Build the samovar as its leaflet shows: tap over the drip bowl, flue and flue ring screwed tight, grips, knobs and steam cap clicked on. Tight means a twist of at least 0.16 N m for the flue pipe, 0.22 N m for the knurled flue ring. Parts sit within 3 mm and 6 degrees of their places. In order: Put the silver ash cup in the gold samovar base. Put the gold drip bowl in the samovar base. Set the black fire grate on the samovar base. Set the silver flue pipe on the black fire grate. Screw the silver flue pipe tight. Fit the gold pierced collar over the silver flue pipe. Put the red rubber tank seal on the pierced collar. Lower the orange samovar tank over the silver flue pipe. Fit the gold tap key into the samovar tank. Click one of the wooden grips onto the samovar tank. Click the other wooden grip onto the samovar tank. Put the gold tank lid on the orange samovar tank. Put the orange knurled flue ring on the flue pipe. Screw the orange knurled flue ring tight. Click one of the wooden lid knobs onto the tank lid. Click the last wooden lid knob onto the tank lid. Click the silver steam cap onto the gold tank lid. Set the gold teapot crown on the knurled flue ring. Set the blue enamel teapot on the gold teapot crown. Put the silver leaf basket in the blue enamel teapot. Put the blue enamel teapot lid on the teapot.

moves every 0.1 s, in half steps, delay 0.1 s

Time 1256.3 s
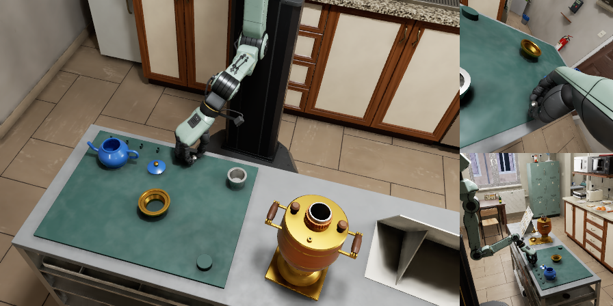C551 R481765465498600503416500446013t519541650i531572651m508572650r487548580e528727564

Rm500495500
Rt500507498i499495499m500499499
Rt501512497i499493499m500499499r500500497
Ri499494499r500500496
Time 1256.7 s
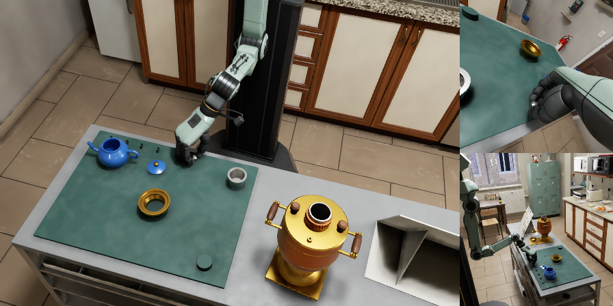C551 R481765465498600503416500446012t519540649i531571650m508569650r487548580e528727564

Rt501510498m500497499
Rt502509498r500500497
R500498500r500500497
R500496500
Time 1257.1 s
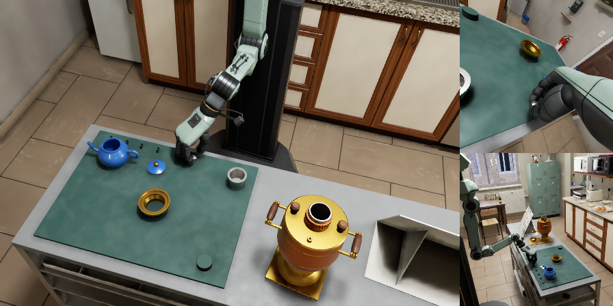C551 R481765465498600503416500446010t519542649i531571651m508571650r487549575e528727564

R500492500r500501497
R500486500
R500484500
R501484498r500501498
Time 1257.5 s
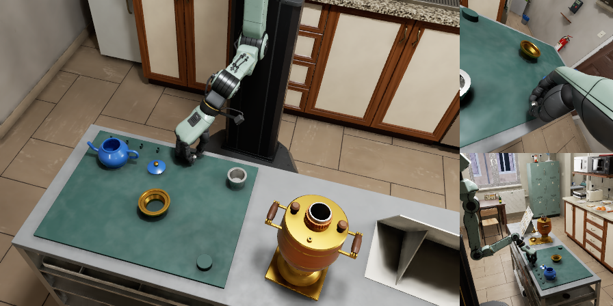C551 R481762465498600503416500446010t519542649i531571651m508571650r487550572e528727563

R500488500
R498492499
R498496499
R500498500
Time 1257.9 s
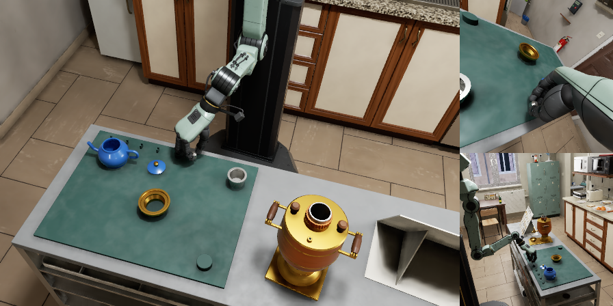C551 R481760465498600503416500446010t519542649i531571651m508571650r487550570e528727563

hold
hold
R500494500
R501484498
R501472496
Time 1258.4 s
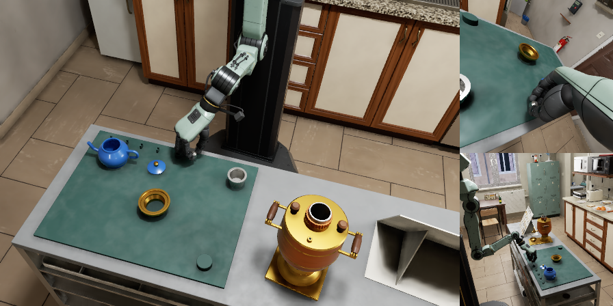C551 R481759465498600503416500446010t519542649i531571651m508571650r487550570e528727562

R502462494
R506452485
R509448476
R515454461500498500500
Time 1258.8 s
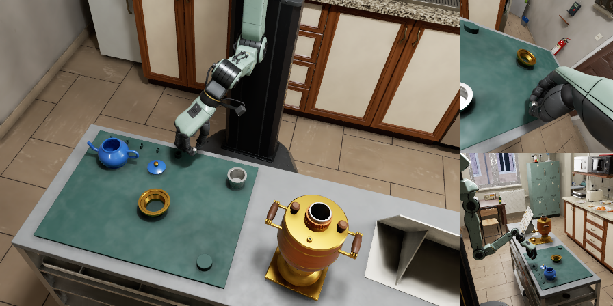C551 R482750462498600503416500446010t519542649i531571651m508571650r487550570e526727556

R521464446502496501500
R523466438503496499500t503510497i499494498m500496498r500501499
R527466435501496498500t503511497r500501498
R529466436500496500500t503512497i499493498
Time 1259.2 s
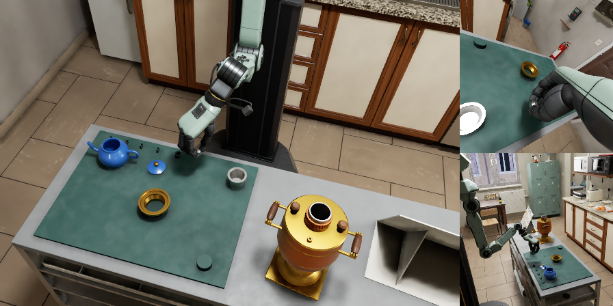C551 R486742452498600504417500445010t519542649i531571651m508571650r487551570e523727545

R529468436500496500500
R529468434498496499500
R527468433498496499500t502511497
R527468433500496500500
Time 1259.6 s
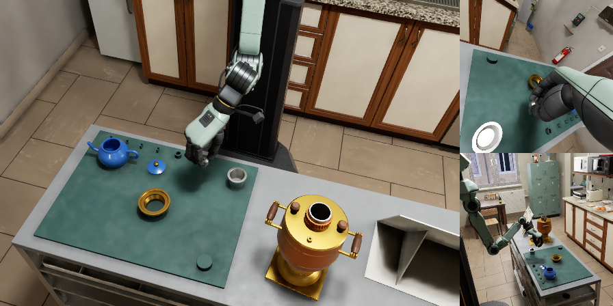C551 R492735438498600503418500442010t520542649i531571651m508570650r487551568e522724529

R527470435501496498500
R527468435499496497500
R526466437498496499500
R530468437t502509497
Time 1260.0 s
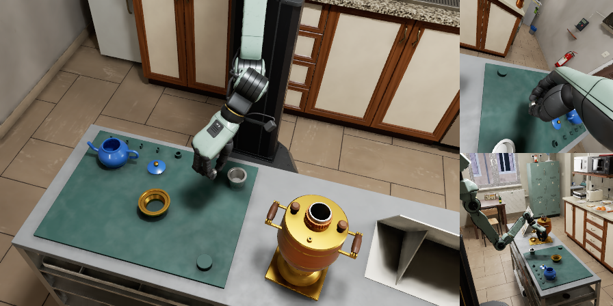C551 R499727421498600504420501440009t520542649i531571651m508570650r487551568e523717511

R532470437500498500500t502508498m500497499
R535468441
R537466441498502499500t502510498
R535466443497504501500t503511497
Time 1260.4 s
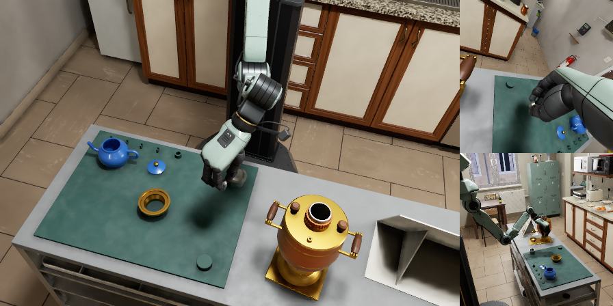C551 R505721409498600504421501439010t520542649i531571651m508570650r487551568e526712501

R533466442497504501500m500496498
R535466441498504499500
R535466441i498492497
R537464441500504500500
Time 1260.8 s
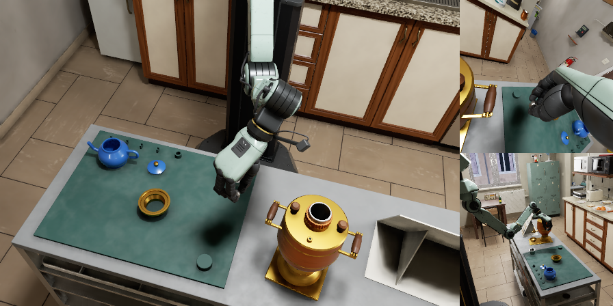C551 R513714396498600504419501441009t520542649i531571651m508570650r487551568e530702488

R540462440
R537460441498504499500
R534458444
R536460445498504499500
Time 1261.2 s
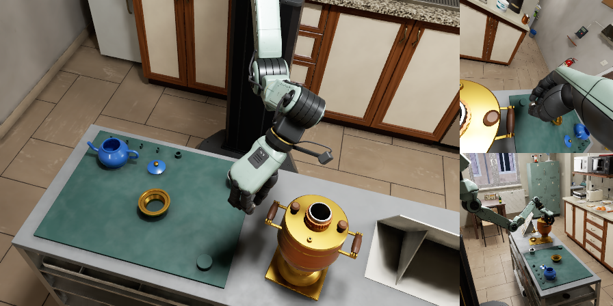C551 R522705381498600504417501444010t520542649i531571651m508570649r487551568e536686473

R538466446498504499500
R544472451497506501500
R550478457497510501500
R558484466498514499500
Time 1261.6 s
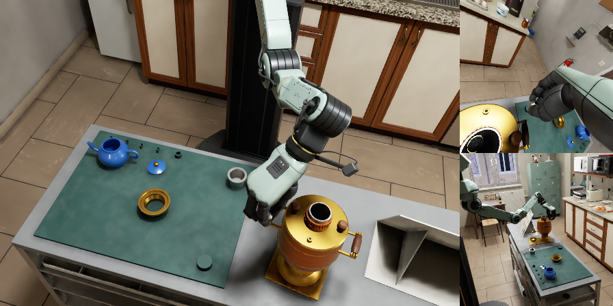C551 R531698369498600504415501448009t520542649i531571651m508570649r487551568e542671465

R561488474498516499500
R561494480498516499500
R554500486498516499500
R544508491500510500500
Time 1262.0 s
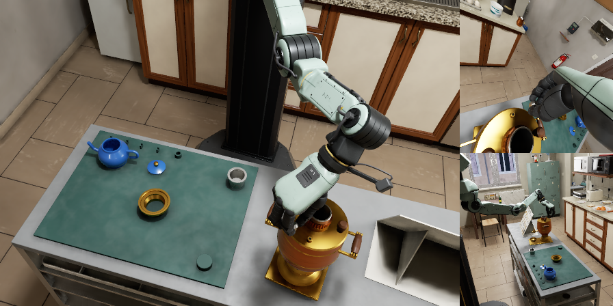C551 R543696364499600504410501457009t520542649i531571651m508570649r487551568e548658461

R533514493
R521516495
R511516498498500499500
R507510498
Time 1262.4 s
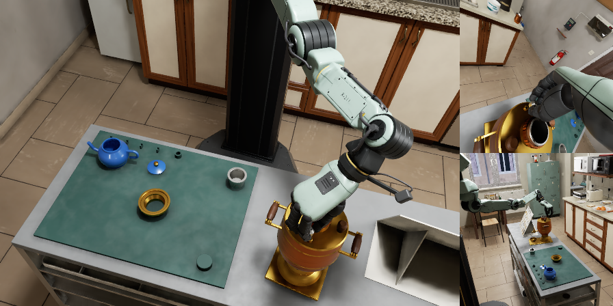C551 R551699362499600504408500462009t520542649i531571651m508570649r487551568e553648459

R504506501
R502502501t501511497m499498499
hold
hold
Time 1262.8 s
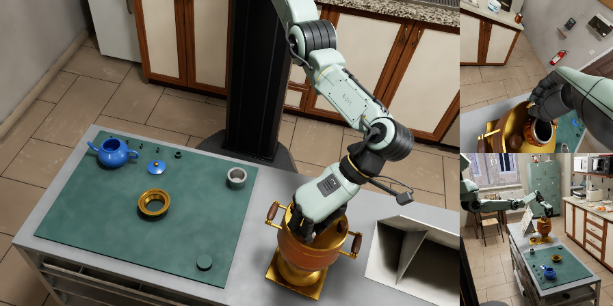C551 R552700362499600503408500462009t520542649i531571651m508570649r487551568e554649459

R499502497
R499504497
R501504498
R501506498
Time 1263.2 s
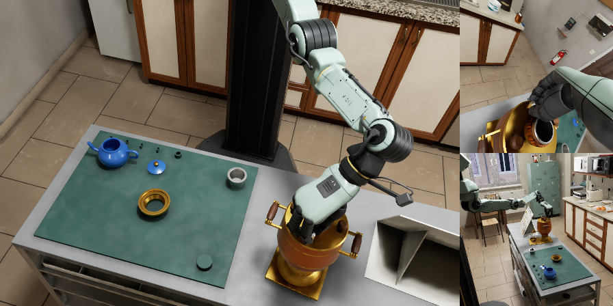C551 R552701362499600503408500462009t519542649i531571650m507570649r487551568e554648459

hold
hold
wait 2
R500502500
hold
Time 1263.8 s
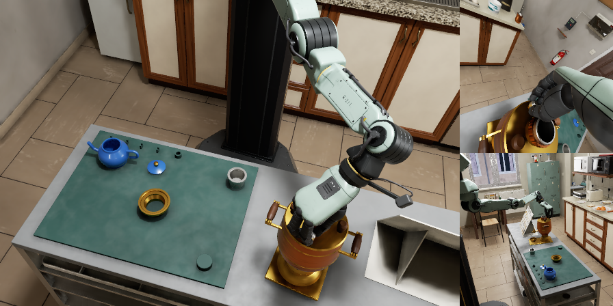C551 R552702361499600503408500462009t519542649i531571650m507570649r487551568e554647459

R500502500
R498504499
R498504499
hold
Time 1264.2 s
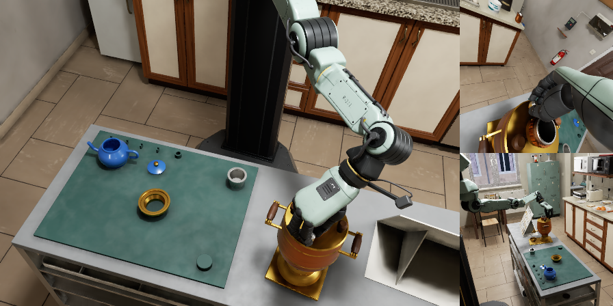C551 R552703361499600504408500462009t519542649i531571650m507570649r487551568e554647459

R500502500
hold
Rt503511497
hold
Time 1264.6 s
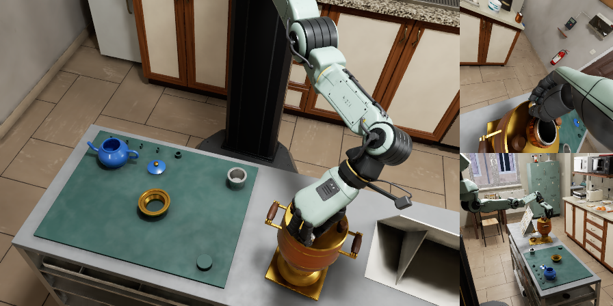C551 R552703361499600503408500462009t519542649i531570650m507570649r487551568e554647459

hold
hold
R500502500
R502502501
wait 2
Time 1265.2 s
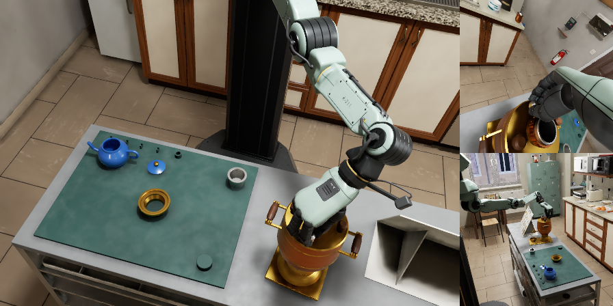C551 R552703361499600503408500462009t519542649i531570650m507570649r487551568e554647459

R503500499
hold
R500500500
R497502501
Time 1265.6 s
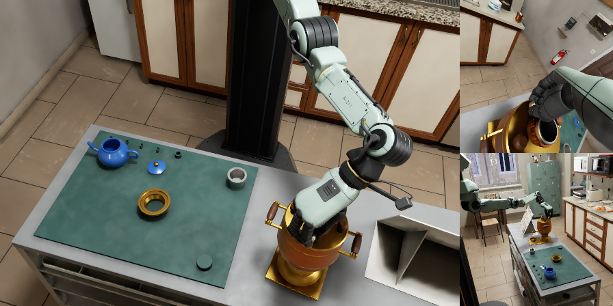C551 R553703361499600503408500462009t519542649i531570650m507570649r487551568e554646459

hold
R498502499
hold
hold
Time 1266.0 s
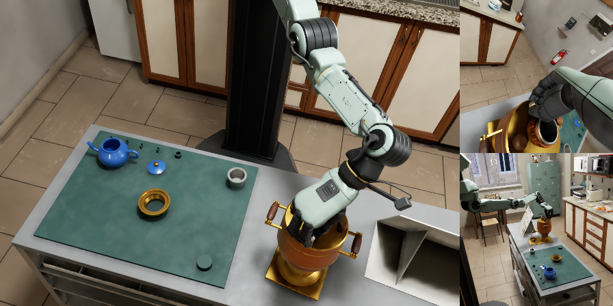C551 R552704361499600503408500462009t519542649i531570650m507570649r487551568e554647459

hold
R500500500t504516495i498490497m500496499
R502502501t504520493i498488496m500494498
R503504499t504520493
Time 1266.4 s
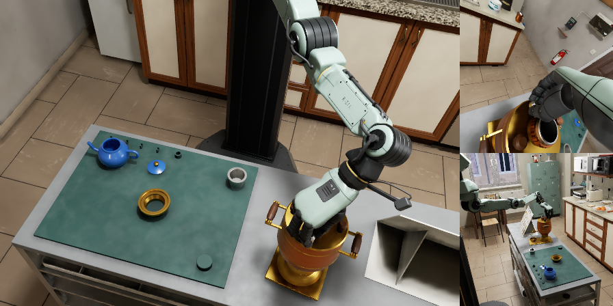C551 R552704361499600503408500462009t519542649i531570650m507570649r487551568e554646459

R501506498
R501506498t504517495m500495498
R501508498t504518494m500494498
R501510498
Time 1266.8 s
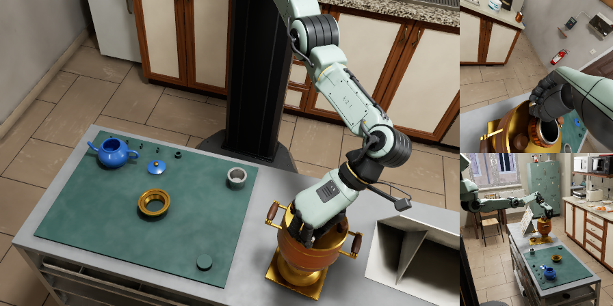C551 R553704361499600503408500462008t519543649i531570651m508570650r487551568e554645459

R500514500t504519493m500494497
hold
hold
R501512498
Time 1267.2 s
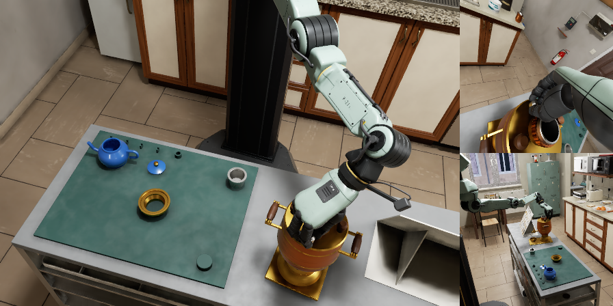C551 R553705361499600503408500462008t519543649i532570650m508569649r487551568e554646459

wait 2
Rt504517495m500495498
R501510498t504514496i498490497m500496499r500501499
R501506498t504511497i498492497m500498499
R501504498t504510498m500498500
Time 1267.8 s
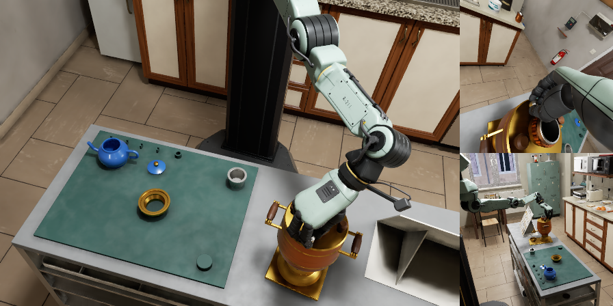C551 R553705361499600503408500462008t519543649i532570650m508570649r487552567e554645459

R501502498t504509498i498493498m500499500
R500500500t504508498i498494498r500499501
R500498500t503508498r500499502
R500496500t503507498i499494498
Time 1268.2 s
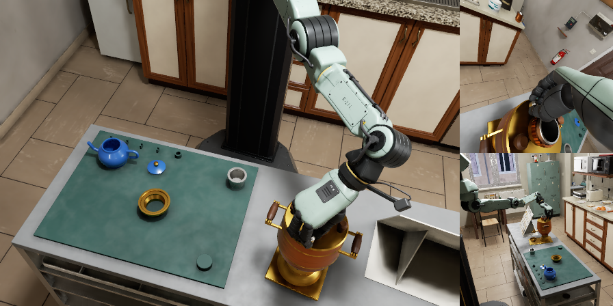C551 R552705361499600503408500462009t519542649i531570651m508570650r487552567e554646459

R500496500r500499502
Rm501499499r500499502
R500494500t502507498r500499502
Ri498495498r500499502
Rm500499500
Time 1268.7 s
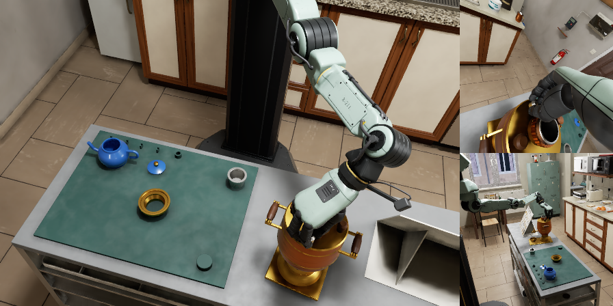C551 R552704361499600504408501462010t519542649i531571650m508571650r487550571e554647459

Rt502506499r500500501
hold
R500496500r500500501
Rt502505499i499496499
Rt501502500i500499500m500499500
Rt500500499i500501500m500501500r500500499
Rt500499500
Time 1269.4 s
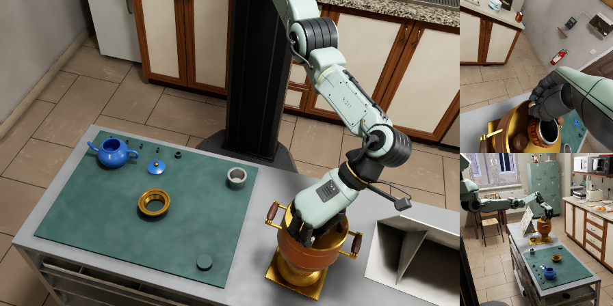C551 R552704361499600503408500462011t519541650i531572651m508571651r487550573e554647459

Ri500501500m500501500
Rt500499500i500501500m500501500
Rt500497500i500503500m500503500
Rt500494499i500505499m500506499r500499503
Rt500496499i500503499m500505499r500499505
Rm500501499r500499506
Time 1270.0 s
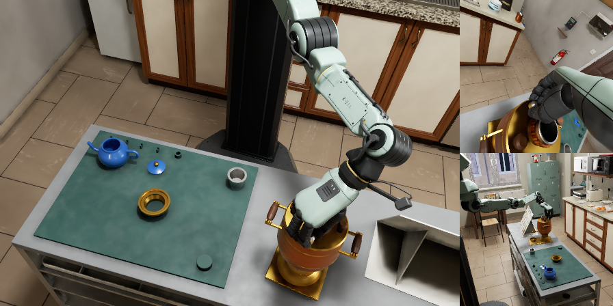C551 R553704361499600503408500462021t519536649i531576650m508577650r487549573e554647459

Rr500500504
Rr500500503
Rm500499500
Rt500501500
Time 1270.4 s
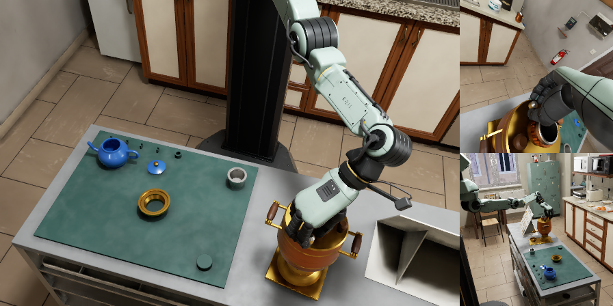C551 R553704361499600503408500462021t519536649i531577650m508576650r487549579e554647459

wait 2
R500494500
R500486500
R496476500
R490468503
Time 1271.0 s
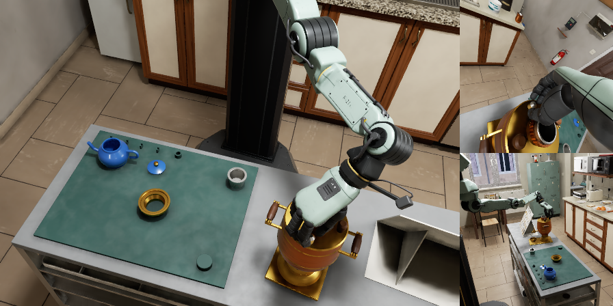C551 R552701361499600503408500462021t519537649i531577650m508576650r487549579e554647459

R478470507500498500500
R469476510500494500500
R459482512500490500500
R447486516502488501500
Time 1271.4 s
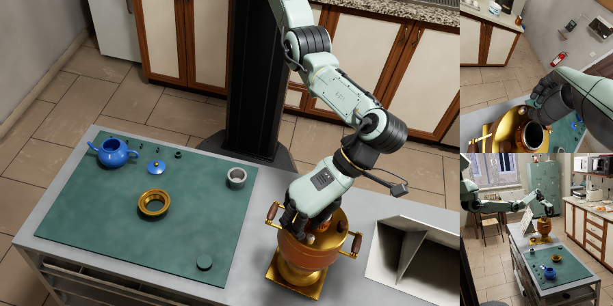C551 R547695363499600503409500459021t519537649i531577650m508576650r487549579e551654460

R438494522502488501500
R434500526500488500500
R435510531500488500500
R439520532502492501500
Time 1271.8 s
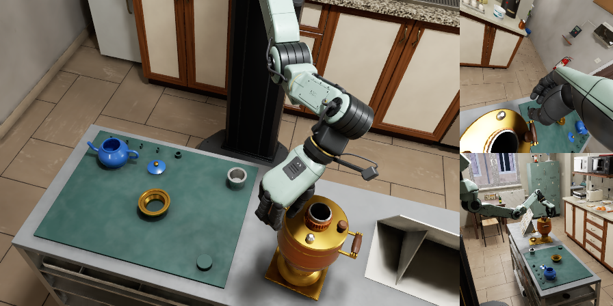C551 R532695369499600503414500449021t519537649i531577650m508576650r487549579e541672465

R444528534502494501500t500496500i500503500m500503500
R445534537500494500500t500493500i500506500m500507500
R442536536500494500500t500490500i500509500m500509500
R442532536502494501500t500489500i500510500m500510500
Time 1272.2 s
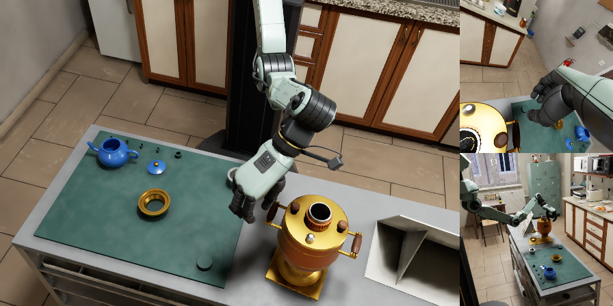C551 R521701376499600503416500445030t519532649i531581650m508581650r487549579e536682470

R442532536502494501500t500489500i500511500m500511500
R444536534500494500500t500489500i500511500m500511500
R444538534500494500500t500489500i500511500m500511500
R443536536502494501500t500489500i500511500m500511500
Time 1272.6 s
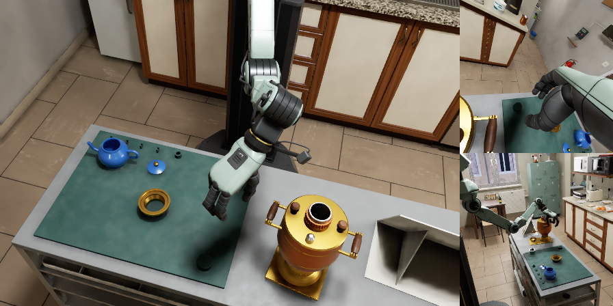C551 R508709384498600503419500441058t519518649i531595650m508595650r487549579e528693478

R442534536502496501500t500489500i500511500m500511500
R444534534500496500500t500488500i500511500m500511500
R445534533500496500500t500488500i500511500m500511500
R442534534500496500500t500489500i500510500m500511500
